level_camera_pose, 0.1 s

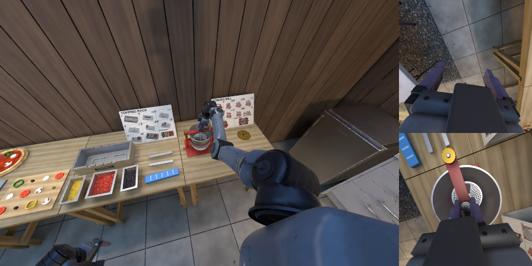R 5 726 702, -31 95 -3, -9 1 100, 23. L -409 733 -21, 0 100 0, 28 0 96, 94. Base. Head -74 48. Camera 1748, 0 74 67, 100 0 0
R501682426469595497491501600023 L398683245500600500528500596094 B500500500 E500500

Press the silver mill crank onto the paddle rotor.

R501682425469595497491500600000 E501500
